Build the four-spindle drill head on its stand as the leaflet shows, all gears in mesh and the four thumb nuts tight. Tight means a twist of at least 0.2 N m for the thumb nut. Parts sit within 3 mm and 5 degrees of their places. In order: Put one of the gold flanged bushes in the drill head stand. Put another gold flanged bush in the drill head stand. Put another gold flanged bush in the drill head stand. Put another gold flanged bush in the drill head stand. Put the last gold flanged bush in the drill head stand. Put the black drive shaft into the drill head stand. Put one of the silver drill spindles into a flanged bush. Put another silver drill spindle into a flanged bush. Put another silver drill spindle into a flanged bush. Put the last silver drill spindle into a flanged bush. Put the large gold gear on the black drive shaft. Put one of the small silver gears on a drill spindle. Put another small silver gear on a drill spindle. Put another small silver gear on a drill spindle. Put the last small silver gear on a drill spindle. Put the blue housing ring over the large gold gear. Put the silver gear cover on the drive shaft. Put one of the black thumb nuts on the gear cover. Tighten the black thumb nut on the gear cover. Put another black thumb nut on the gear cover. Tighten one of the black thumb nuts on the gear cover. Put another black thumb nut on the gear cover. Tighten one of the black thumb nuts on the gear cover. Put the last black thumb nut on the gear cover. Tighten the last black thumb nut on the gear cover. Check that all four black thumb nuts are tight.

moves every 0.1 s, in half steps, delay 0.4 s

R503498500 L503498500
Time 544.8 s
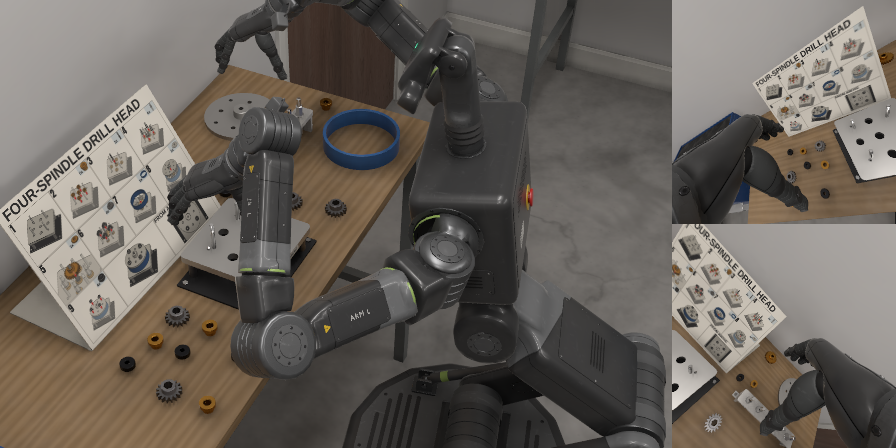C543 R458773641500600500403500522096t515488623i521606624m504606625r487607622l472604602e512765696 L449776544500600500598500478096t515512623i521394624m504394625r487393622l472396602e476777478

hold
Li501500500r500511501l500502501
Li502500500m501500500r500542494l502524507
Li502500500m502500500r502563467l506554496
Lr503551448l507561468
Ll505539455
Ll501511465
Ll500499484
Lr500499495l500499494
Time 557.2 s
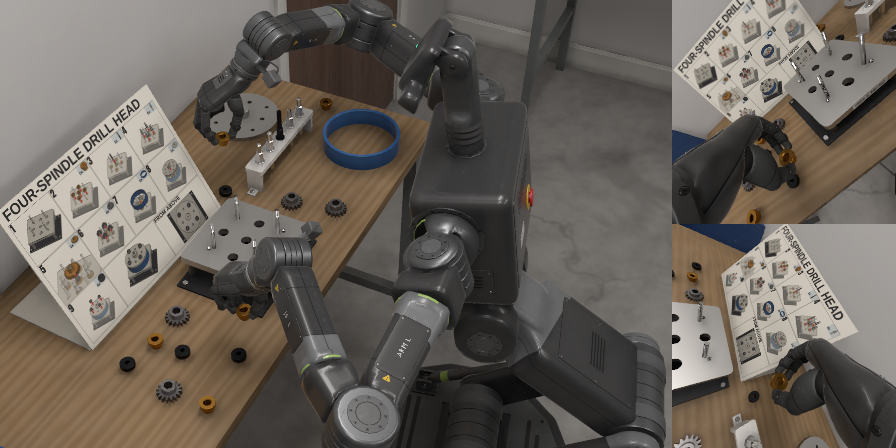C543 R442806633500600500405500470020t515529624i524564626m506563625r490543556l478542551e512785701 L457827540500600500583500445020t515469624i523435625m505435625r490458556l478458551e507793454

R508502411500508500500e459478437 L482470497500486500500
R508506414498508501500 L482474497498488501500
R509518418498508501500 L485474497498488501500
R508546442 L483474496500488500500
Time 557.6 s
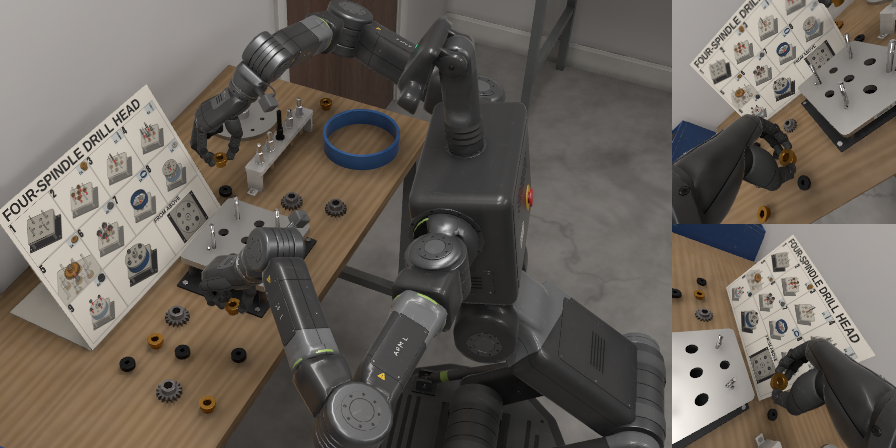C543 R443805614500600500403500476020t515529624i524564626m506563625r490543556l478542551e502781690 L453821538500600500588500452020t515469624i523435625m505435625r490458556l478458551e504792455

R507566468 L482472497500488500500
R504572489 L485476497500488500500
R503562497 L489480499498490501500
R504546502 L493484498498494501500
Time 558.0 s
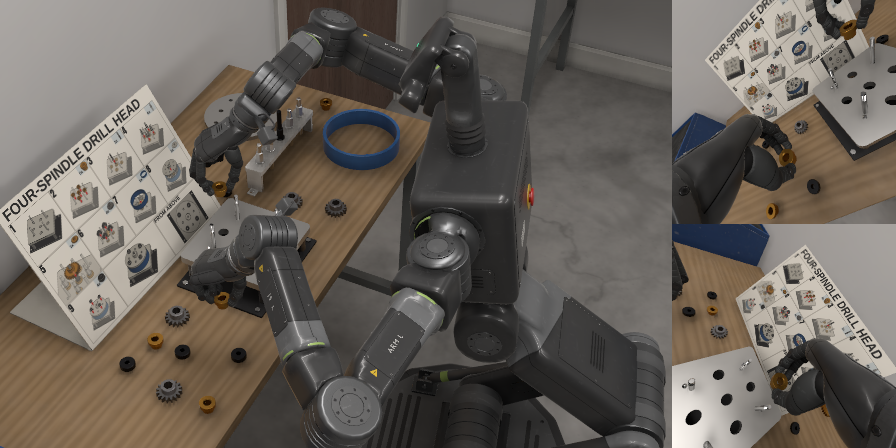C543 R444808597500600500402500482020t515529624i524564626m506563625r490543556l478542551e493777677 L449816537500600500592500461020t515469624i523435625m505435625r490458556l478458551e500791457

R504528502 L496488498500496500500
R503512500
R503502500
Lt501481493m501510496r500499499
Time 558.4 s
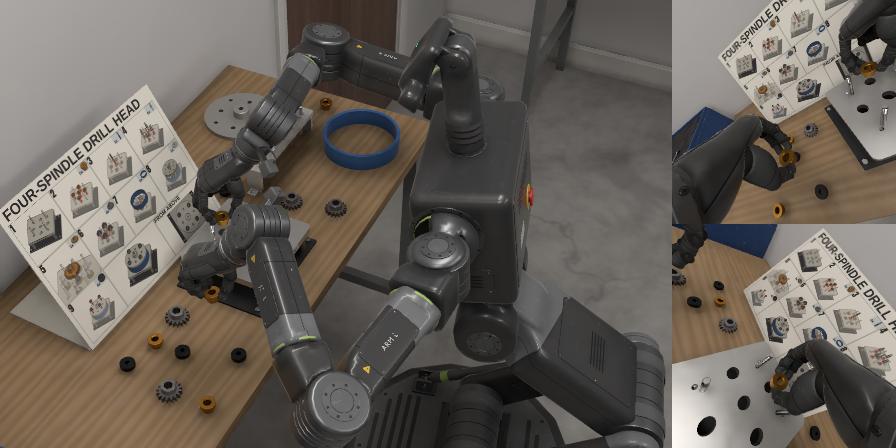C543 R444823594500600500402500482020t515529624i524564626m506563625r490543556l478542551e491784674 L445812537500600500595500468020t515469624i523435625m505435625r490458556l478458551e497790459

hold
hold
hold
R501496504 Lt501487497i499507499m500506498
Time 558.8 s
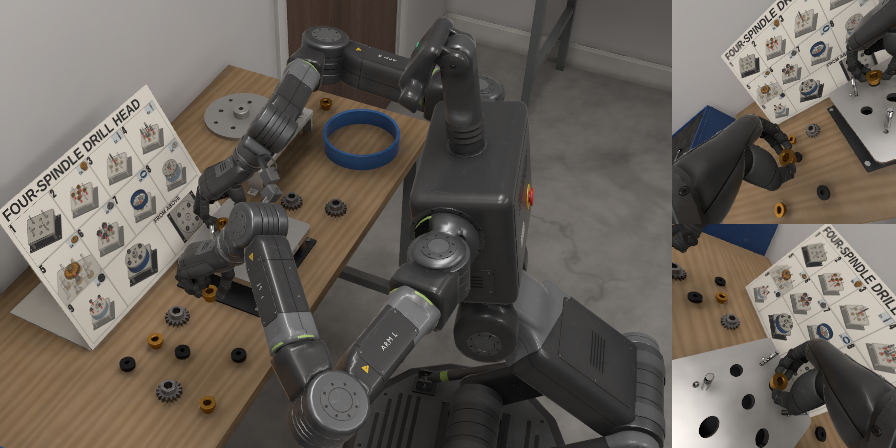C543 R444825594500600500402500482020t515529624i524564626m506563625r490543556l478542551e491786675 L445811536500600500595500469020t515469624i523435625m505435625r490458556l478458551e496790460

L503498503
Ri498488496m501496499 Li499507498
hold
hold
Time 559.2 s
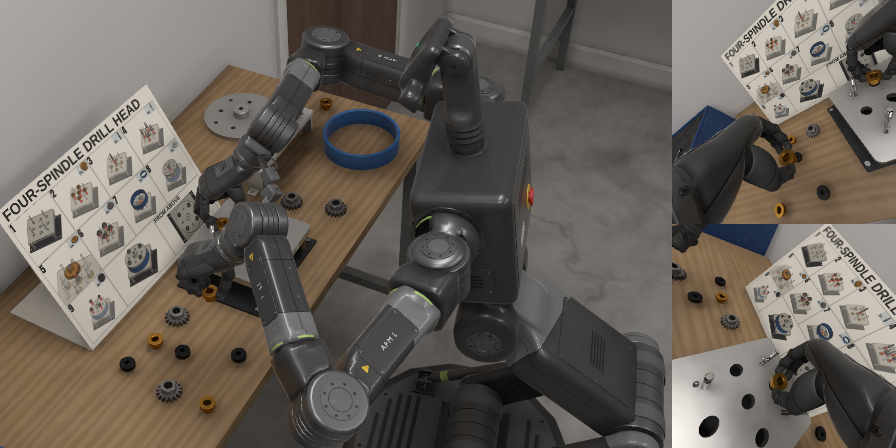C543 R444825594500600500402500482020t515529624i524564626m506563625r490543556l478542551e491786675 L445811536500600500595500469020t515470624i523435625m507434625r490457556l478458551e496790460

R503500503498500501500
R502502506493500501500
R502504509493500501500 Lt503486495
R501506507493500501500
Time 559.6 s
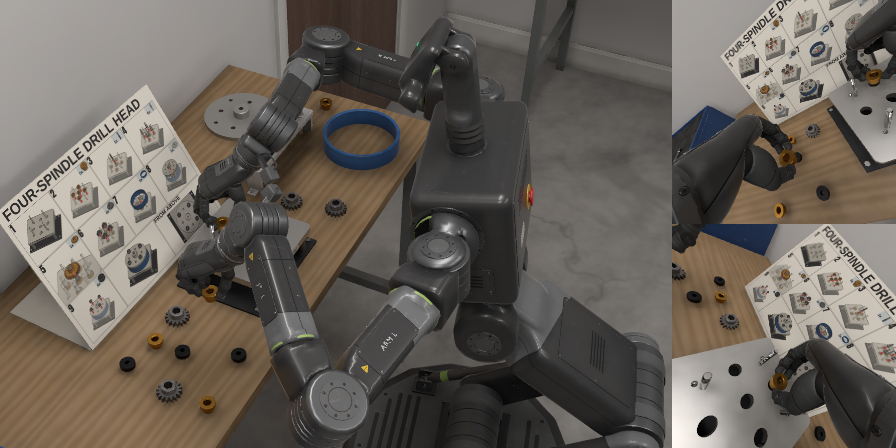C543 R444825594500600500402500482020t515529624i524564626m507563625r490543556l478542551e491786675 L445811536500600500595500469021t514470624i524436625m507434625r490457556l478458551e496790460

R501508504
R501506502
R501504502
R501506502
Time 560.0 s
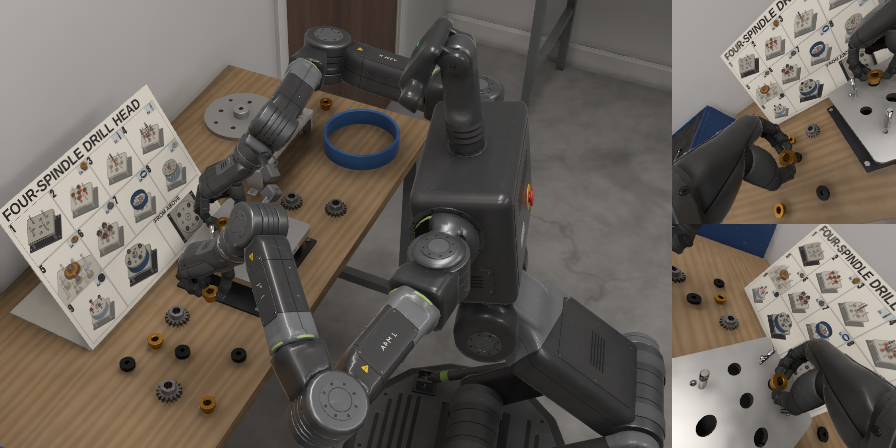C543 R444826595499600496402498482020t515529624i524564626m507563625r490543556l478542551e492788677 L445811537500600500595500469021t515470624i524436625m507434625r490457556l478458551e496790460

R503506503
R503506503
R503508503t503518495i497487496m499495498 Lt502486496m499507497
R503510503t503520494m499494498
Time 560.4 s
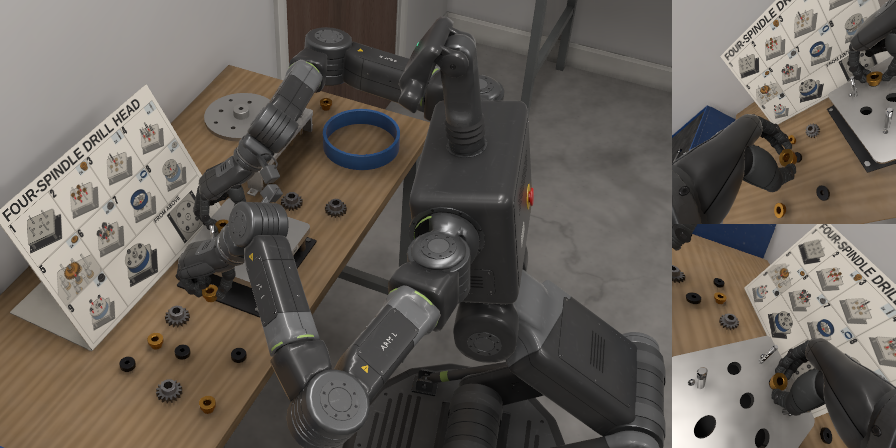C543 R444828595499600495402498482020t515529624i524564626m507563625r490543556l478542551e493789678 L445811536500600500595500469021t515470624i524435625m507434625r490457556l478458551e496790460

R503496503t503522493i497485495m499494498 Lt502485496i499508498m500508497
Rt503518494i498486495m500495498
hold
hold
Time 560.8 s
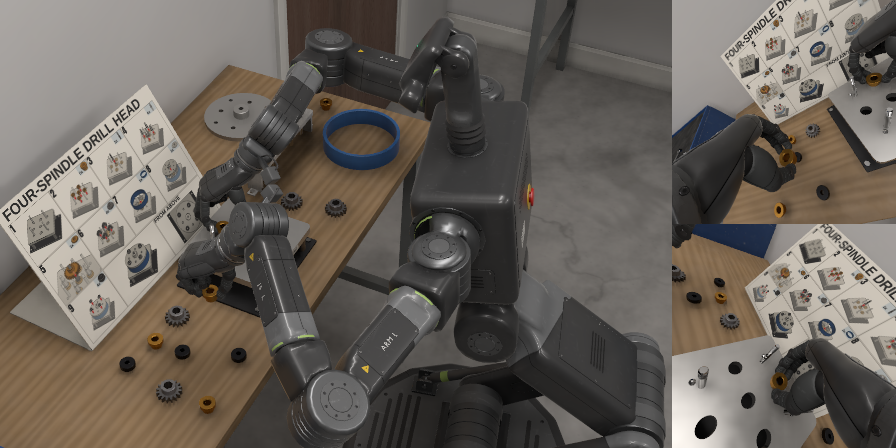C543 R444829595499600495402498482019t515529624i524564626m506563625r490543556l478542551e493790678 L445811536500600500595500469021t515470624i524435625m506434625r490457556l478458551e496790460

hold
hold
Rt502515496i498488497m500497499
hold
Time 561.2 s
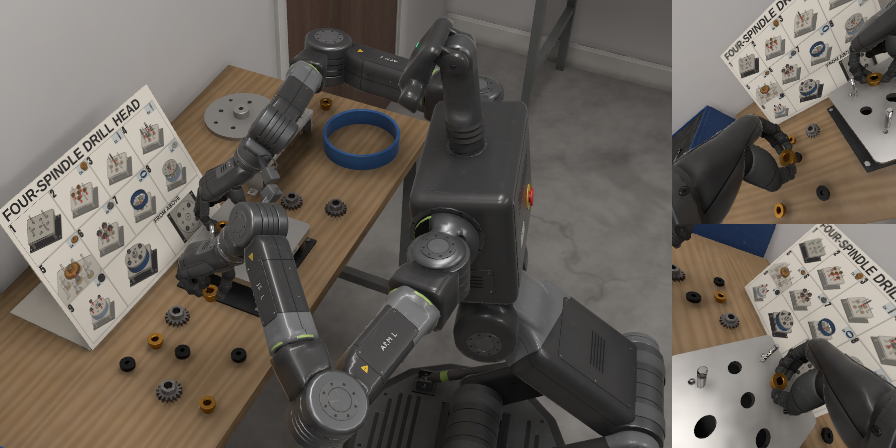C543 R444828595499600495402498482019t515529624i524564626m506562625r490543556l478542551e493790678 L445811536500600500595500469020t516470624i524436625m507435625r490457556l478458551e496790460

R504498502i498488496
R504500502
R504502502
R504504502
R503504503
R501504502t502517495i497486496m500495498
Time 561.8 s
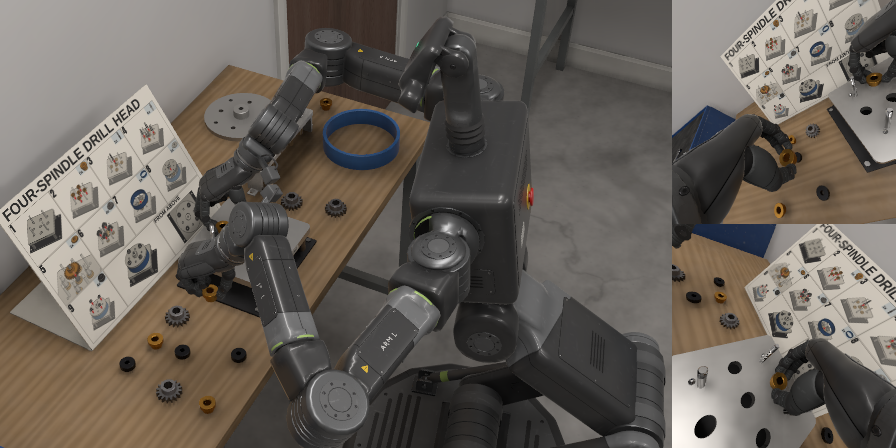C543 R444828595499600495402498482020t515529624i524564626m506563625r490543556l478542551e493790678 L445811536500600500595500469020t516470624i524436625m507435625r490457556l478458551e496790460

Rt502519494i497485495m500494497
R501504502t502517495i498486496m500495498
R501506502t503519494i498485495m500494498
Rt503521493
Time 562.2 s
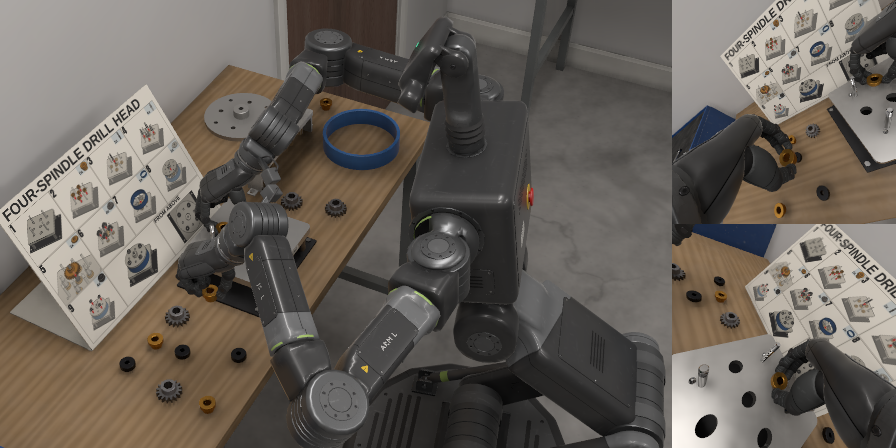C543 R444829595499600495402498482019t515529624i524565626m506563625r490543556l478542551e493790678 L445811536500600500595500469020t516470624i524436625m507435625r490457556l478458551e496790460

Ri497485495m500493497
hold
R501506502
Rt502515496i498489497m500496499
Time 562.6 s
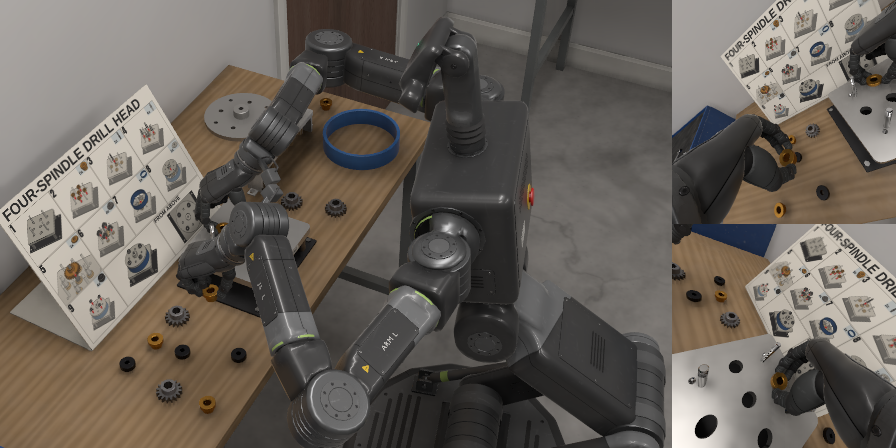C543 R444830595499600495402498482019t515529624i525564626m506563625r490543556l478542551e493790678 L445811536500600500595500469020t516470624i524436625m507435625r490457556l478458551e496790460

R501504502t501504499i499497499m500499500
R501500502t500499500i500501500m500501500
R501498502t500499500i500501500m500501500
R503496500t500498500i500502500m500502500
Rt500498500i500502500m500503500
Rt500494500i500507500m500507500r500499502l500499501
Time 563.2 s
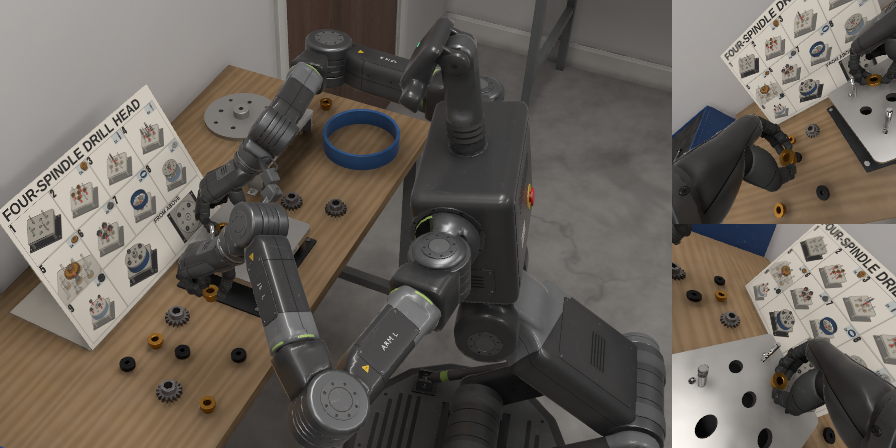C543 R444830595499600495402498482020t515529624i525565626m506563625r490543556l478542551e493790678 L445811536500600500595500469020t516470624i524436625m507435625r490457556l478458551e496790460

Rt500494500i499506499m500507500r500497503l500499504
Rt500496500i499503499r500497505l500499503
Rt500499500r500499506l501499505
Rr500500505
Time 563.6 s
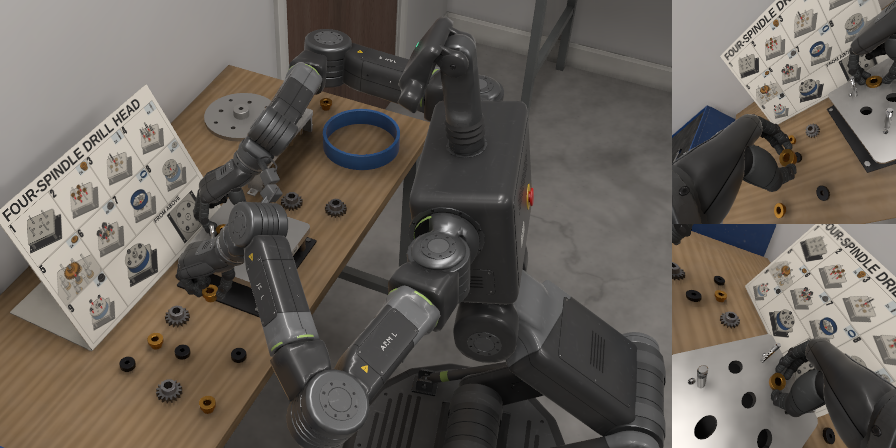C543 R444829595499600495402498482025t515527624i525567626m506565625r490543556l478542551e493790678 L445811536500600500595500469020t516470624i524436625m507435625r490457556l478458551e496790460

R503494503r500499503l500500503
R504484502r500500502l500500502
R503470500502500499500r500500502l500500502
R502452499503500500500
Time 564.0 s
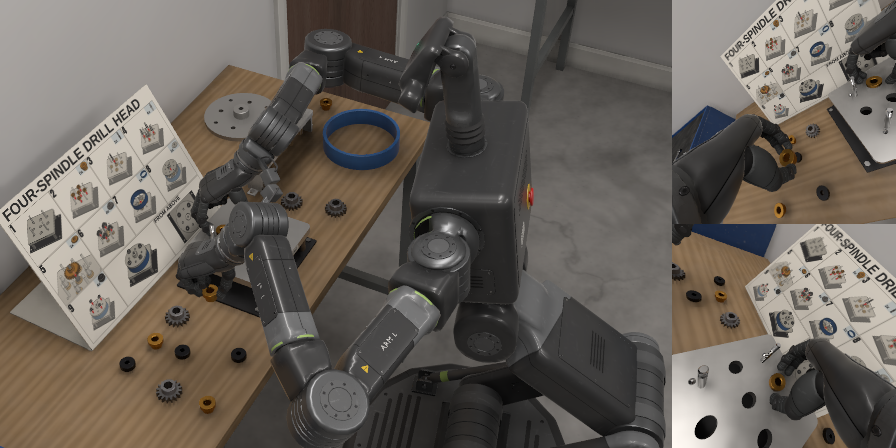C543 R444829595499600495402498482035t515521624i524572625m506572625r490540561l478540555e493790678 L445811536500600500595500469020t516470624i524436625m507435625r490457556l478458551e496790460

R503436500504502499500
R504422505507502499500l501499501
R506416516507502499500 Li498509497m499507498
R517434544504506499500
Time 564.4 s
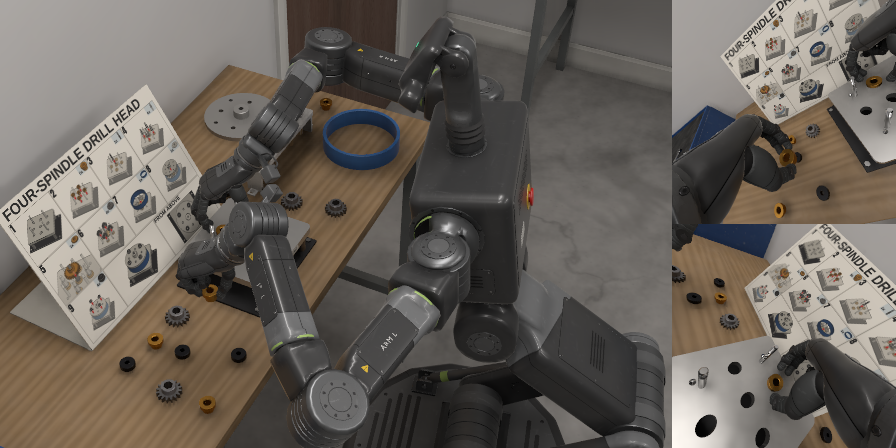C543 R444827595499600495402498482035t515522624i524572625m506572625r490540565l478540558e493788677 L445811537500600500595500469020t516470624i524436625m507435625r490457556l478458551e496790460

R527458571502510499500
R533480588500514500500
R535488589500514500500
R535492589500514500500 Lt503483495m500507497
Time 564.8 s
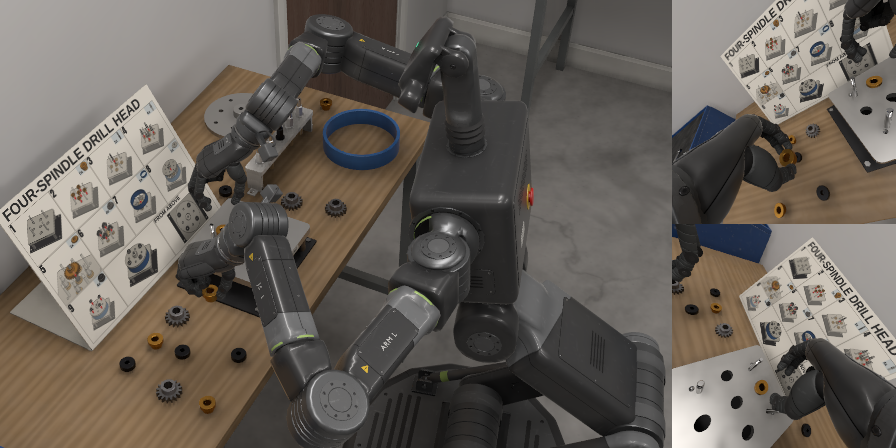C543 R444812596500600499401500483035t515522624i524572625m506572625r490540566l479539560e492779675 L445811536500600500595500469020t516470624i524436625m507435625r490457556l478458551e496790460

R533492588500512500500 L503496500
R532494586502512499500 L504496507
R532494586502514499500 L504492517t502482495m500507497
R535494589500514500500 L508490530i498510497
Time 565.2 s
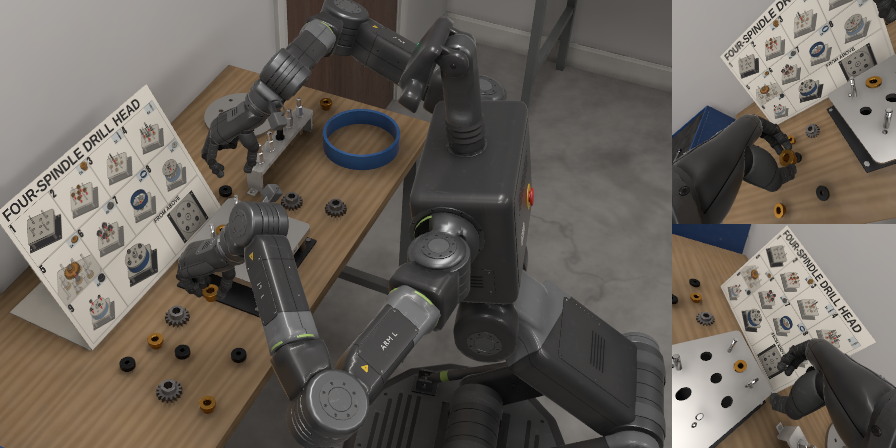C543 R450806612500600500400500492035t515522624i524572625m506572625r490540566l479539560e501777688 L445811537500600500595500469020t515471624i523436625m506435625r490457556l478458551e496790460

R534494592500512500500 L511486541
R533494590500512500500 L513482549t501481494m500508497
R532494589502514499500 L513478555
R533498588502516499500 L513478558t501480494
